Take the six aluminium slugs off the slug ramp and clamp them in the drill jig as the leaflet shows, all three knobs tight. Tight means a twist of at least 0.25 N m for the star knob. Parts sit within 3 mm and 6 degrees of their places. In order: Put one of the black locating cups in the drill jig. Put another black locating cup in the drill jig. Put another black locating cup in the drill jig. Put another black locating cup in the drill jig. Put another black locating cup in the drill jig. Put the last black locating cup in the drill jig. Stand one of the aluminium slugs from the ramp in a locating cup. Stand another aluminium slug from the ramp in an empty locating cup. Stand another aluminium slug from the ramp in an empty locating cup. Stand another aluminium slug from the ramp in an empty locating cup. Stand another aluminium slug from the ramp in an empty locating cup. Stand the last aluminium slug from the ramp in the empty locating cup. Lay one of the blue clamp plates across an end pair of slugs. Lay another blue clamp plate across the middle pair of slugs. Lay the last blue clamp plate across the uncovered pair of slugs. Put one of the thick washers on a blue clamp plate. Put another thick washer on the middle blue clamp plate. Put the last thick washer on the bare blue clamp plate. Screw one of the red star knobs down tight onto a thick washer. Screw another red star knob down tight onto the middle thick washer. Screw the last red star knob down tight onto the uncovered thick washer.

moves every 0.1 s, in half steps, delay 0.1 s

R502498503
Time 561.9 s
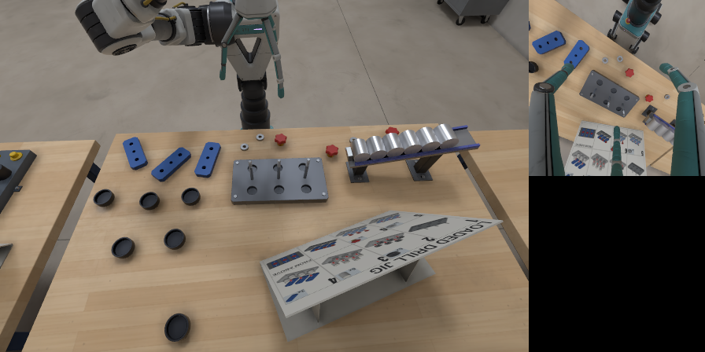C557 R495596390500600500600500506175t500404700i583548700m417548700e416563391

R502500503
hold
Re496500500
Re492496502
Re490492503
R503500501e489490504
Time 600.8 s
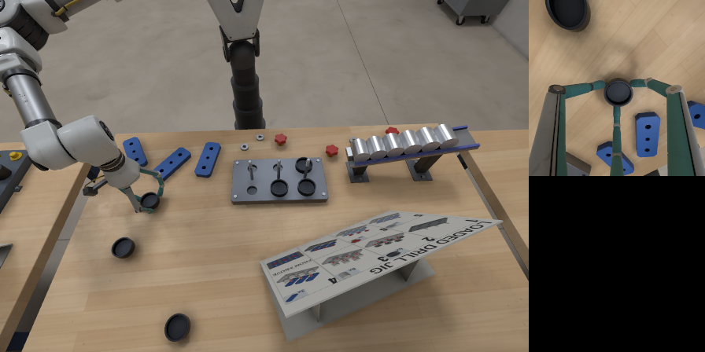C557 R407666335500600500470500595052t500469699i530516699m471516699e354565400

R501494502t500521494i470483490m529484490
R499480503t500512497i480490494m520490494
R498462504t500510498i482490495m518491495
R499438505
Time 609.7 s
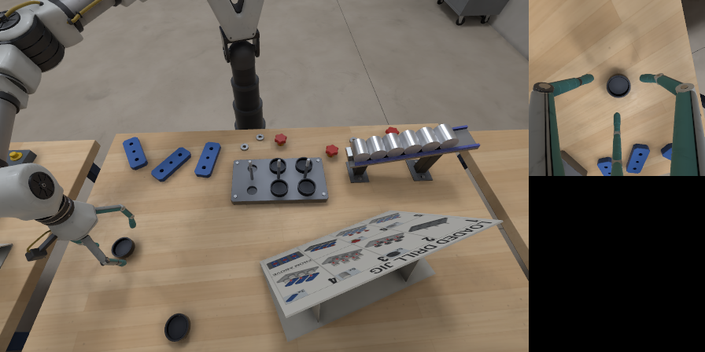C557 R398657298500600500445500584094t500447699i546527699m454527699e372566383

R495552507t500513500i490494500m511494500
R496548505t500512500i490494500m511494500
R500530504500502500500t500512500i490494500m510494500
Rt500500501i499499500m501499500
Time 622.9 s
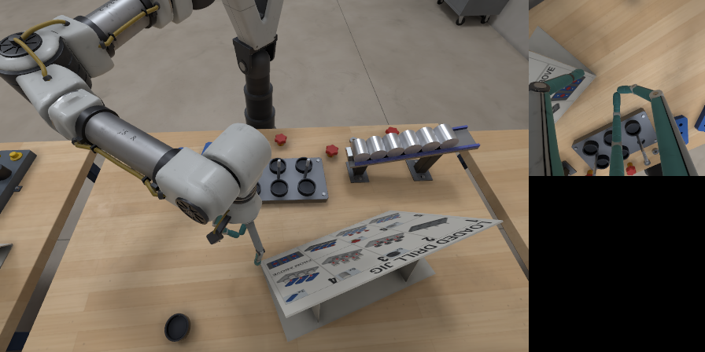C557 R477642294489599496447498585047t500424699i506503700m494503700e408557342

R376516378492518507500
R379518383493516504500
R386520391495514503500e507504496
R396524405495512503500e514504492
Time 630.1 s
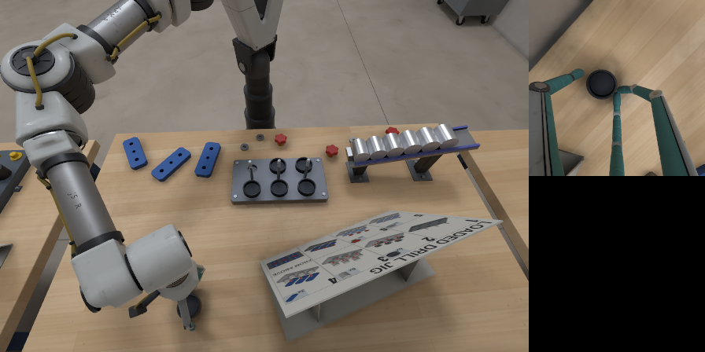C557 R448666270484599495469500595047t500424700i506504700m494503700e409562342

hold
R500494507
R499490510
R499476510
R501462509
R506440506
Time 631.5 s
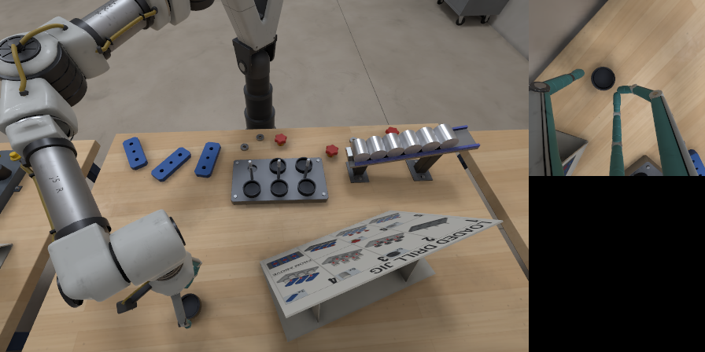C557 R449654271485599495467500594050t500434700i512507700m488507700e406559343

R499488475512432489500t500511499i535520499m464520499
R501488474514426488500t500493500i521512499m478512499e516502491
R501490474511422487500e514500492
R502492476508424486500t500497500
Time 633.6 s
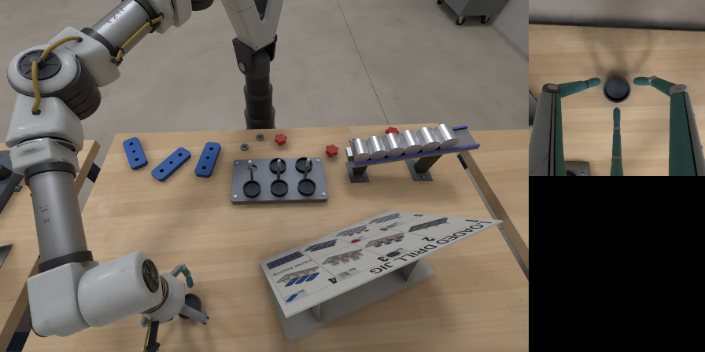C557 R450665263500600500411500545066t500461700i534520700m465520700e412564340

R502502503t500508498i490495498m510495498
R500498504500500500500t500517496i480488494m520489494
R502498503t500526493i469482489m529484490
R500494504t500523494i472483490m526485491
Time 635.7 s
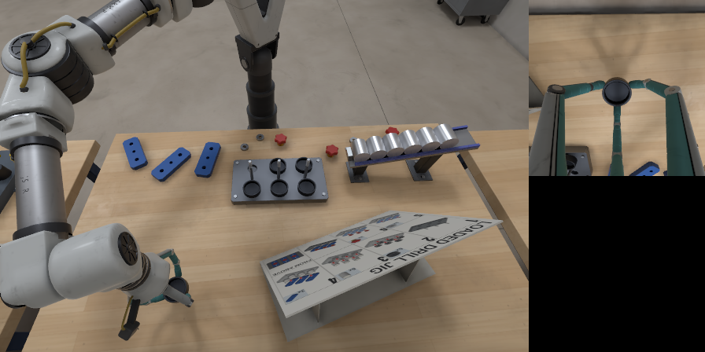C557 R443654273500600500414500550050t500468698i527517699m474516699e407560352

R505490509 B485559451
B484563446
B483567442
B483568441
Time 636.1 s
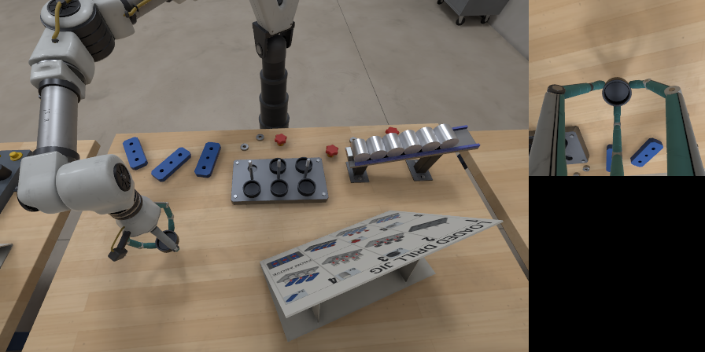C557 R430653308500600500423500564050t500468698i527517699m474516699e407560394

B483568442
B484565444
B485561447
B486555452
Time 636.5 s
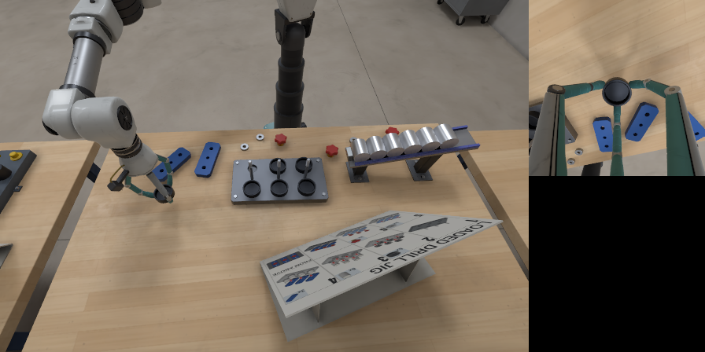C557 R422653343500600500434500575050t500468698i527517699m474516699e413560430

B487547459
B490538468
B493527477
B496516486
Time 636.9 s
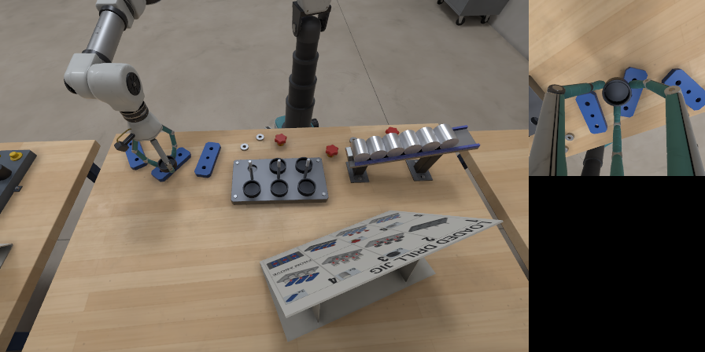C557 R419653364500600500442500581050t500468698i527517699m474516699e419561452

hold
hold
hold
hold
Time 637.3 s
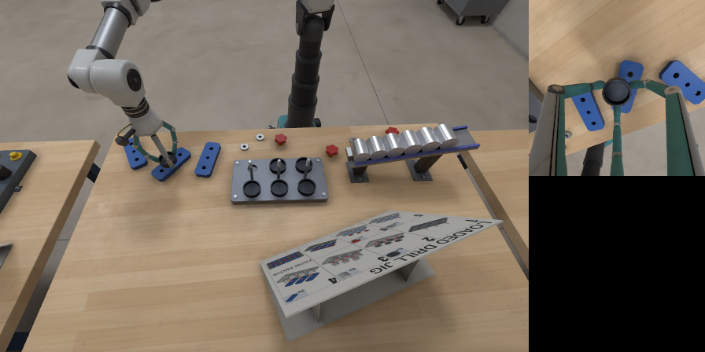C557 R418654366500600500443500582050t500468698i527517699m474516699e420561454

hold
hold
hold
hold
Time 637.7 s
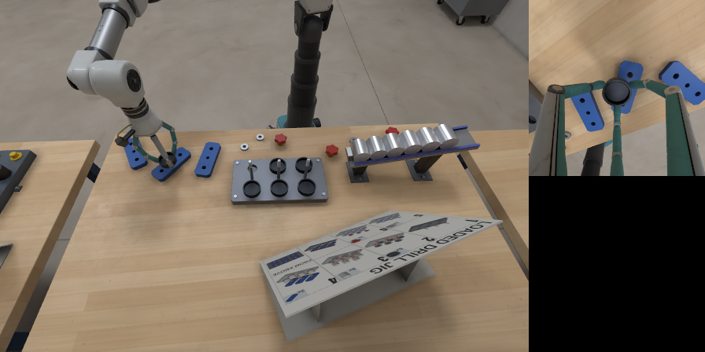C557 R419654366500600500443500582050t500468698i527517699m474516699e420560454

hold
hold
R536494518500496500500
R572492532500492500500
R613492548500484500500
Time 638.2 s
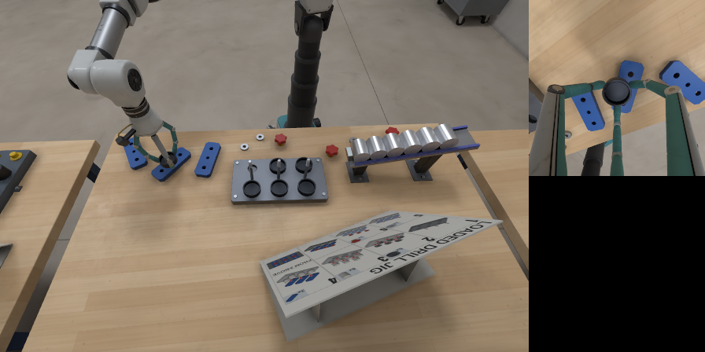C557 R421654367500600500442500581050t500468698i527517699m474516699e419560456

R635490554500480500500
R654490550500474500500
R661488538500472500500
R666482519502470499500
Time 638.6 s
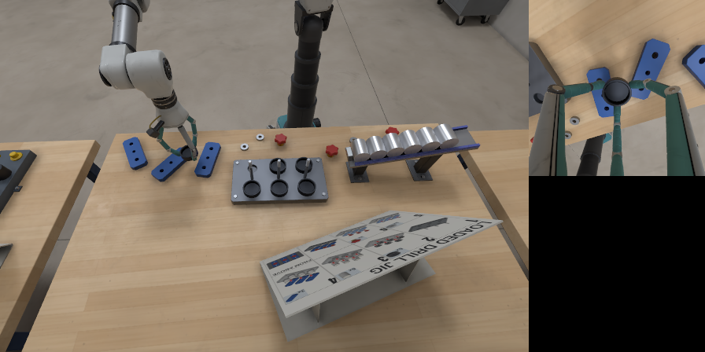C557 R441653374500600499433500575050t500468698i527517699m474516699e417559458

R665478497502472499500
R661474471501474497500e552512422
R654476450500478500500e565510409
R635482442499486498500
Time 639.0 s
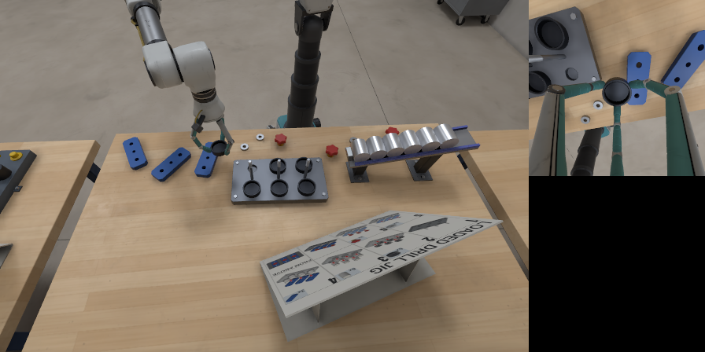C557 R466650374500600500423500564050t500468698i527517699m474516699e424561448

R611492445
R580510458
R554526473
R532538488
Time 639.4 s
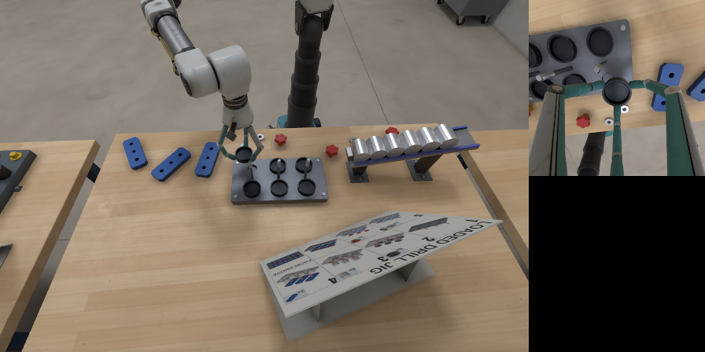C557 R483650365500600500420500560050t500468698i527517699m474516699e434563437

R517540497
R508530502
hold
hold
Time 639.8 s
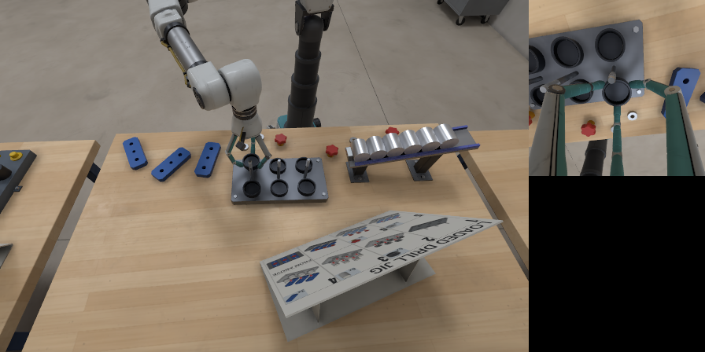C557 R486656364501600500420501560050t500468698i527517699m474516699e436565436

R502498503
hold
hold
R500504504
R499512505
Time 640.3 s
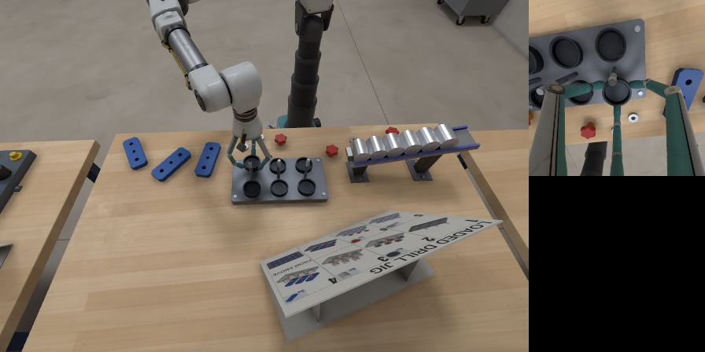C557 R486657364501600500420501560050t500468698i527517699m474516699e436565436

R499518505
R500518504
R502516503
R502514503
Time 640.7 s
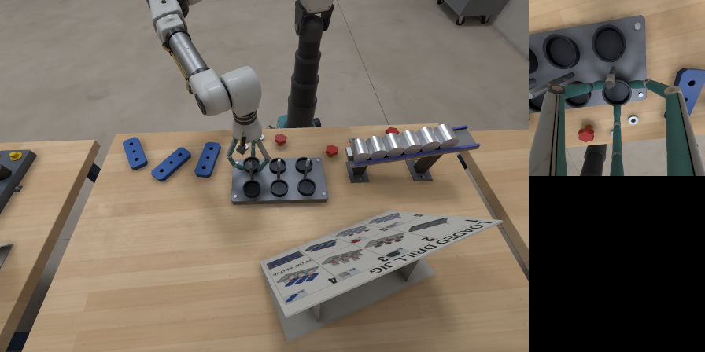C557 R486661364501600500420501560050t500468698i527517699m474516699e436567436

R502512503
R502508503
R502504503
hold
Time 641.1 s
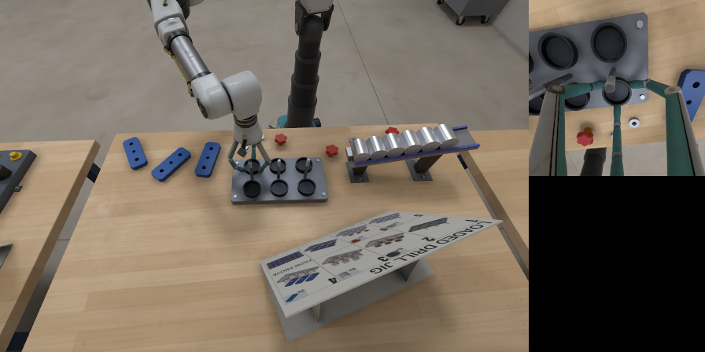C557 R486663364501600500420501560050t500468698i527517699m474516699e436567436

hold
R502500503t500508498i489493497m510494497
R501502502500502500500t500501500i500500501m500500501
R501500502500500500500t500499500i501501500m499500500
R501494502t500499500i501501500m498501500
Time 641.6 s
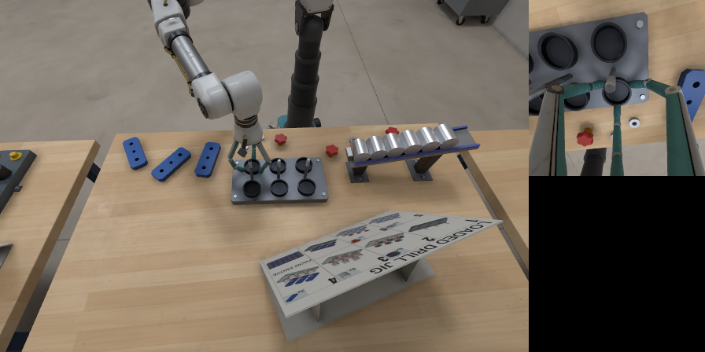C557 R486663364500600499420501560052t500466699i528517699m473516699e436567435

R502470503t500498500i502501500m498501500
R503438505t500498500i502501500m498501500
R502398503t500492500i507504500m491505500
R502372503i507504500
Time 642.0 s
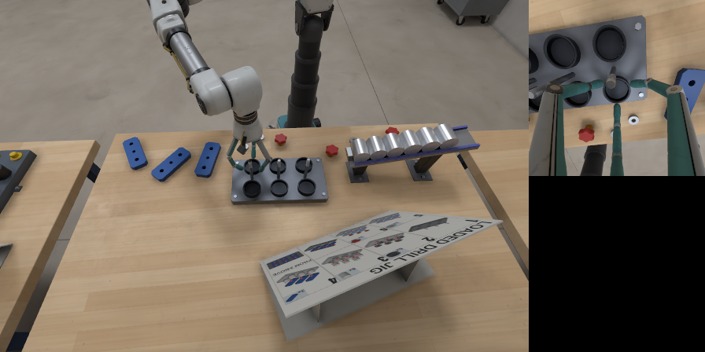C557 R486656364500600499420501560062t500462699i532519699m469518699e435565436

R503356501t500495501m494503501
R503356501
R501390502e500464496
R502434503
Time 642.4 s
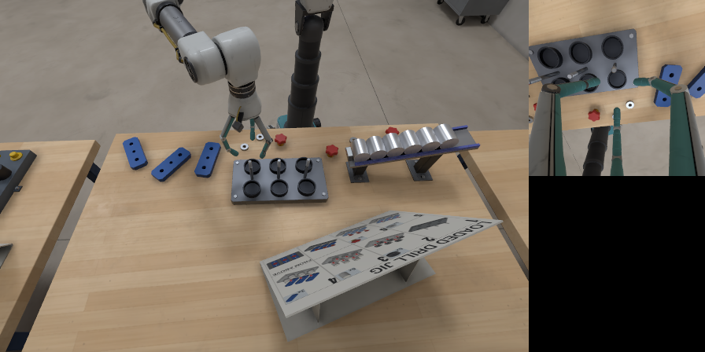C557 R486635364501600499420501560073t500457700i537522699m463522700e433559437

Ri501500501
hold
hold
hold
Rt500481500i489493500m511493500
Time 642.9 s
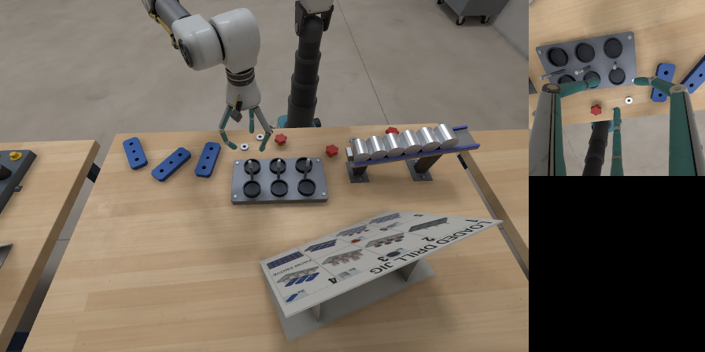C557 R486632364500600499420501560074t500457700i538522700m463522700e433557437

Ri492495502m508495502
Rt500484500i492495502m508495502
Ri491495501m509495501
Ri489494500m511494500
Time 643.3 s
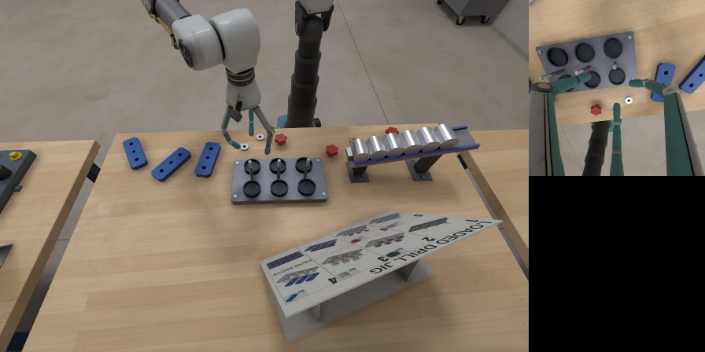C557 R486632364500600500420501560070t500435700i526515702m475515702e434557437

Ri489493499m511494499
Ri489493499m511494499
Ri489493498m511493498
Ri491495499m509495499
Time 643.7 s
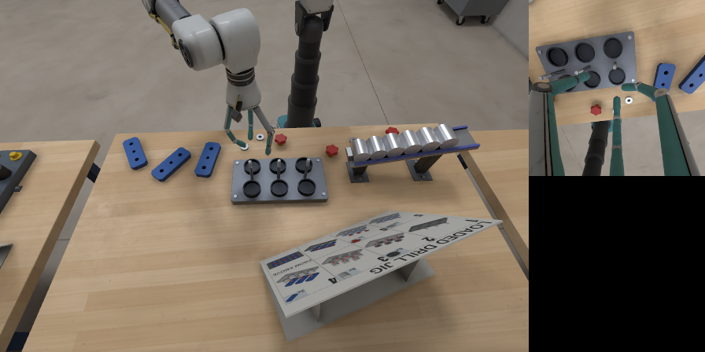C557 R486632364500600500420501560047t500435700i511506700m489506700e434557437

Rm505497499
hold
hold
R528492505497488499500
R554486506495474499500
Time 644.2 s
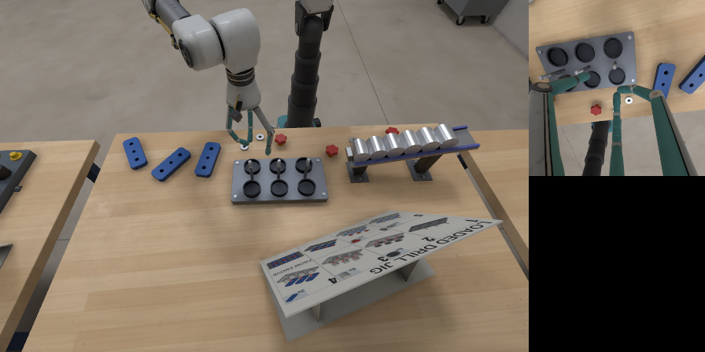C557 R486632364500600500420501560040t500435700i506503700m494503700e434557436

R594482506490454499500
R618480504486438499500
R636478504481420499500
R641476504478408501500
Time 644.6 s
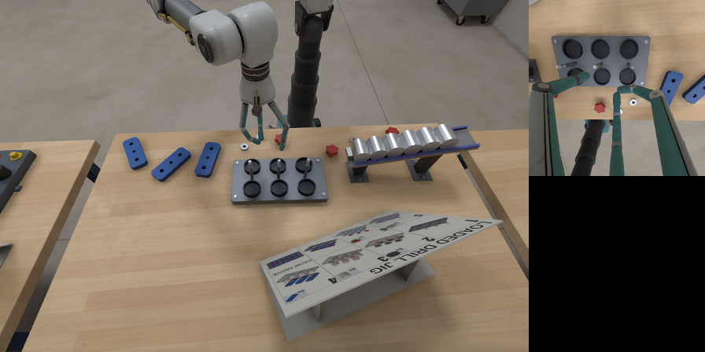C557 R500630364502600495408504539040t500435700i506503700m494503700e438557432

R639474505474400503500
R635474505472396507500e541490467
R630474505471394510500
R628472505469392514500
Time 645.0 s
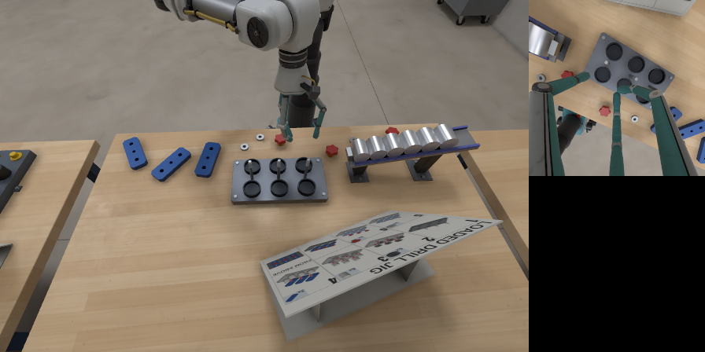C557 R521626364506598483401503486040t500435700i506503700m494503700e446556426

R626472506468392516500
R627474507465392520500
R627476512464392526500
R630478513463392528500
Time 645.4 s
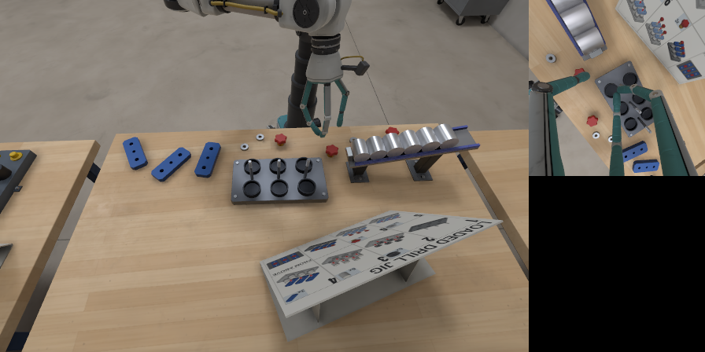C557 R541622363511595471425488434040t500435700i506503700m494503700e454554421

R629478511461394532500
R629478506460396535500e570476466
R625478504459398540500
R622478503458400543500
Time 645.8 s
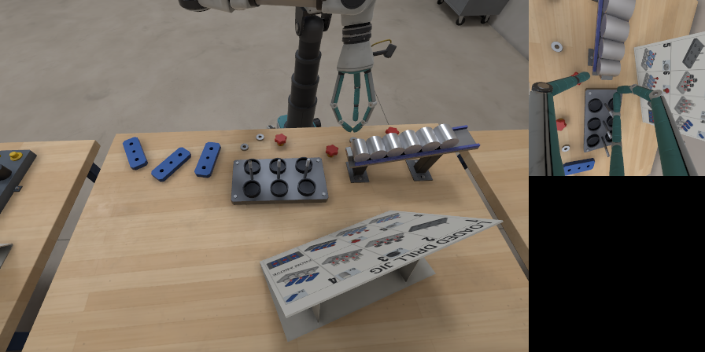C557 R561619364515590458476462410040t500435700i506503700m494503700e466551415

R621478502455402547500
R622478503456404548500
R629478504454408552500
R637478506455410554500
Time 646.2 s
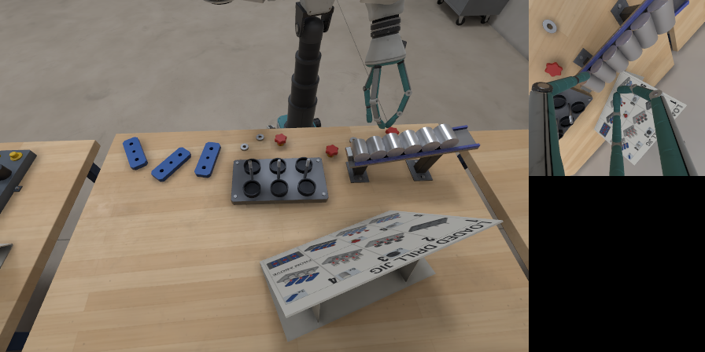C557 R581615363519583447533444424040t500435700i506503700m494503700e481546411

R646476505454416557500
R650476503456420556500
R653476504456426556500
R650482503458434552500
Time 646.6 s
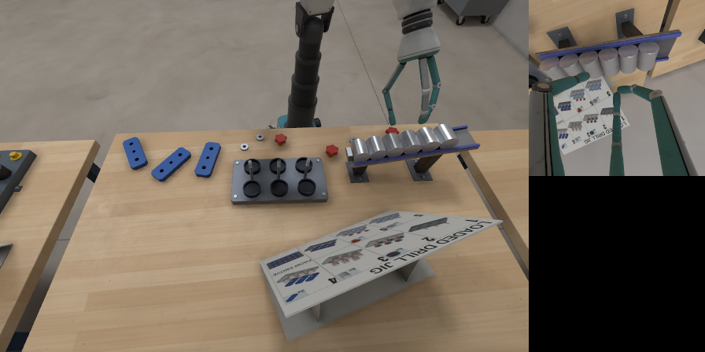C557 R603611363522574437577447464040t500435700i506503700m494503700e503539410

R636490507465448543500
R617500506473460534500
R586514508484476521500
R556526505
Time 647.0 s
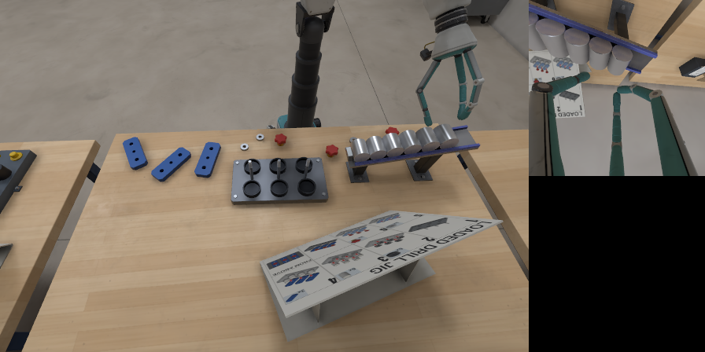C557 R625610363525568431593463497040t500435700i506503700m494503700e522537412

R528524505
R514514504498498501500
hold
hold
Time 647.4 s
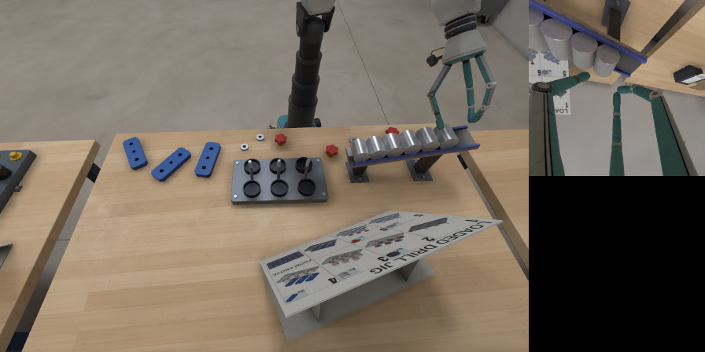C557 R630613363525567430594466501040t500435700i506503700m494503700e525538413

R502500503
hold
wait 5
R505514504
R507528505
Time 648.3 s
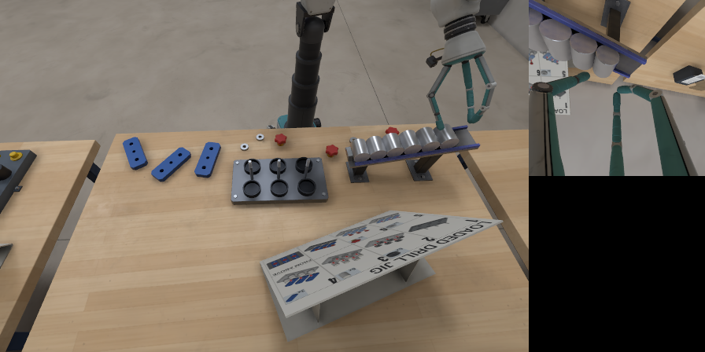C557 R630614364525567430594466501040t500435700i506503700m494503700e526539413

R509536504
R511534503
R511528503
R513524502
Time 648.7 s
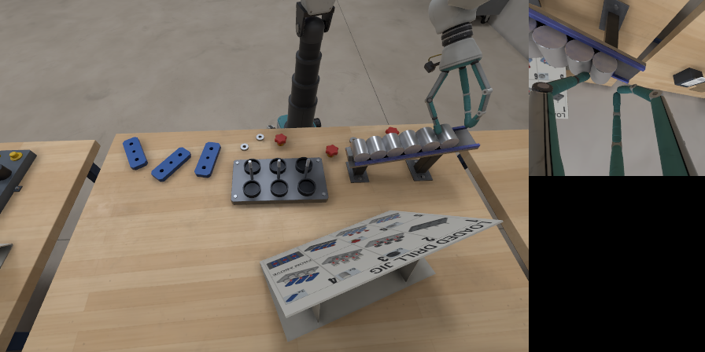C557 R631619364525567430594466501040t500435700i506503700m494503700e528542413

R518520503
R523520503t500499499
R530520504
R532516503t500498499
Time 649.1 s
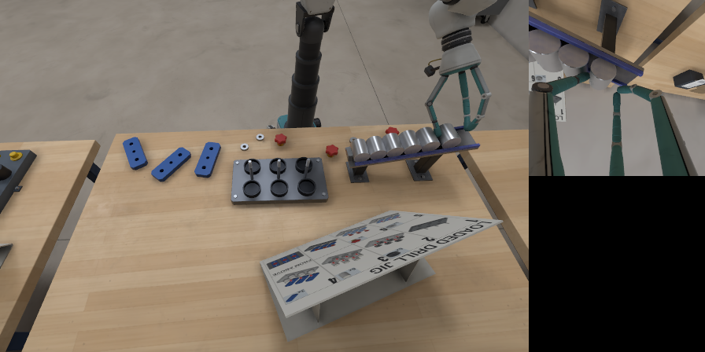C557 R633622364524567430594467501039t500436699i506503700m494503700e531544414

R524508505
Rt500501501
Rt500503502
Rt500506502
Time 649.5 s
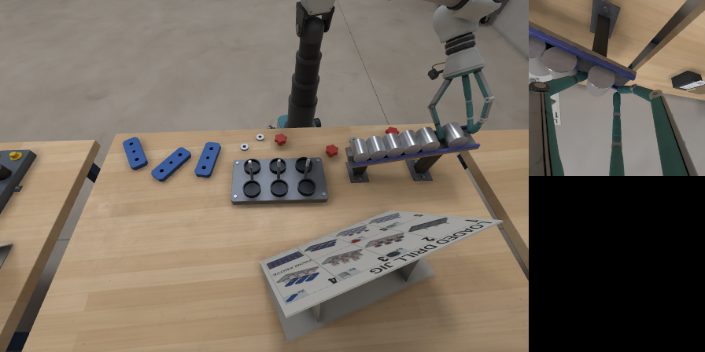C557 R637624364525567430594466501042t500432699i506503700m494503700e534545415

Rt500508502
Rt500507500
Rt500503499
Rt500498497
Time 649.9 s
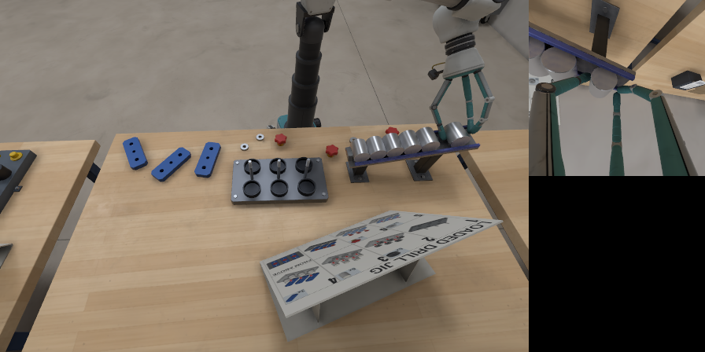C557 R637624364525567430594466501036t500440701i506503700m494503700e534545415

Rt500492497
Rt500502500i496498499m503499500
Ri497499499m502499499
R501498502501502497500t500514501i489494495m510494495
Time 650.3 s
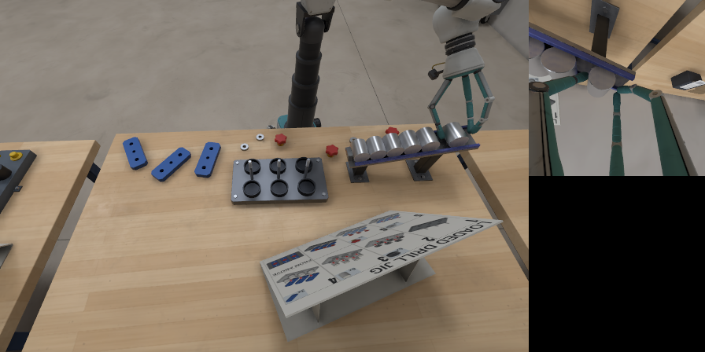C557 R637624364525567430594466501037t500437699i505503700m495503700e534545414

R504498502499500498500t500521499i478488489m521488489
R504498502500500500500t500529497i467482481m532483482
Rt500527497i466483480m533484481
R504498502500500500500t500530496i463481479m536482480
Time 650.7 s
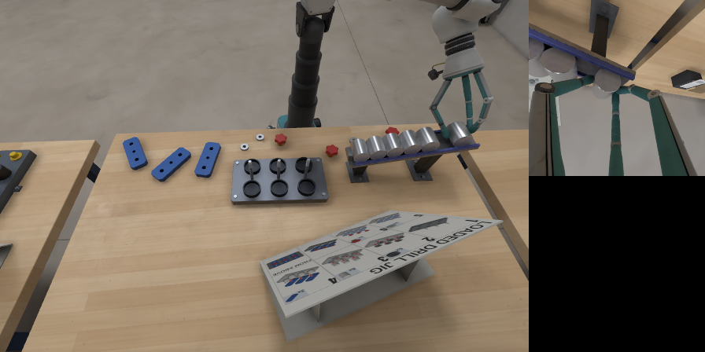C557 R637624364525567430594466501027t500447699i503499698m496499698e534545415

hold
R502496503500500500500
R499492503
R498484504
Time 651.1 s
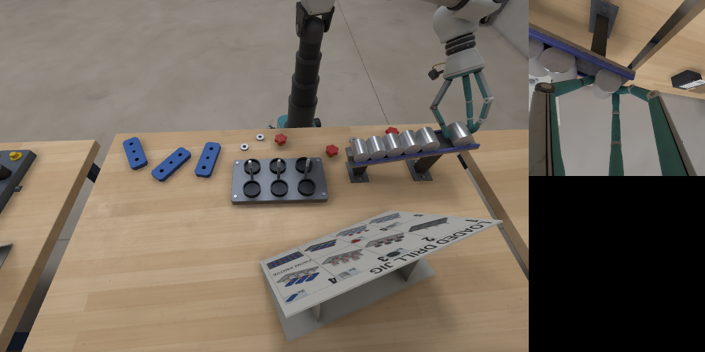C557 R637624364525567430594466501027t500448699i503500699m496500699e534545415

R495472503
R492458502m536481479
R489450502
R489446502
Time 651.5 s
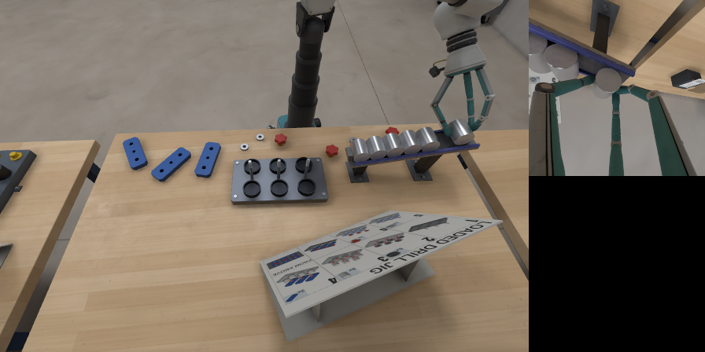C557 R636620364525567430594466501026t500448699i503500699m497500699e532542414

R492458502
R496474505
hold
hold
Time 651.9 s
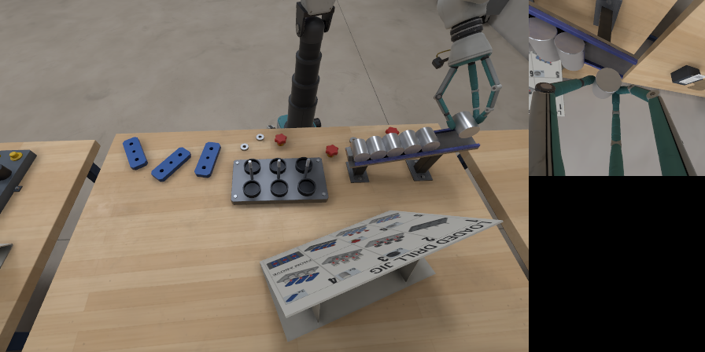C557 R635615364525567430594466501026t500448699i503500699m497500699e530540414

hold
R492460502501506495500
R478424499505514488500
R445396493510524478500
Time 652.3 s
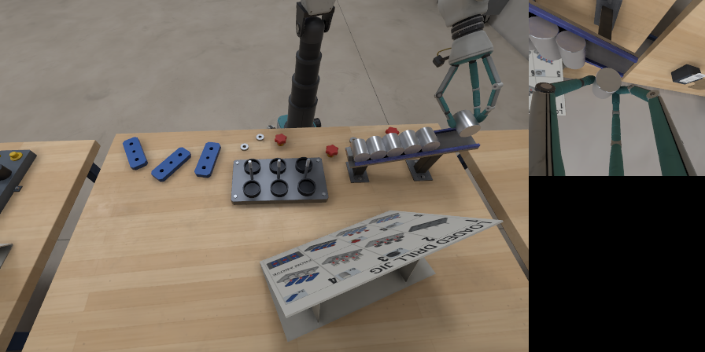C557 R634612364525567430594465500026t500448699i503500699m497500699e530539414

R411396489515532470500e397466486
R374418485517540462500
R353444481520546458500
R339472482521550456500
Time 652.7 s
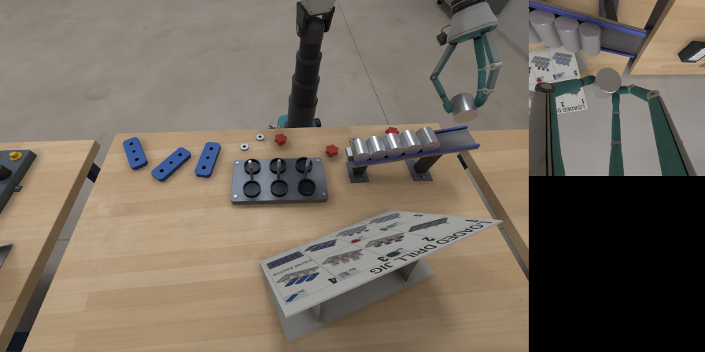C557 R620598361524568431585451481026t500448699i503500699m497500699e517533412

R338490483521554453500
R337506486523558452500
R339516485524562449500
R341526486524564449500
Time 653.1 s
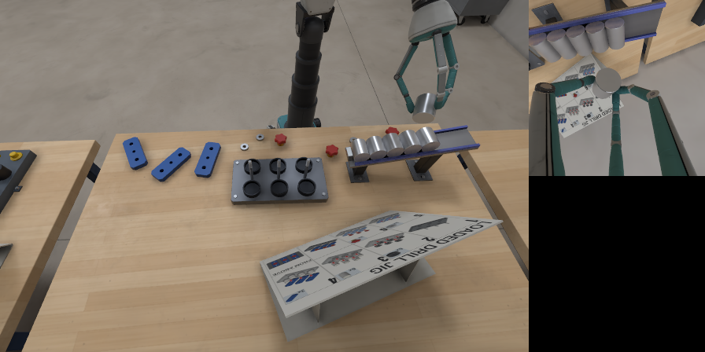C557 R591597357522571433556435449026t500448699i503500699m497500699e486536411

R341534486523566448500
R344534486523566448500
R345536488523568448500
R348532484522570446500
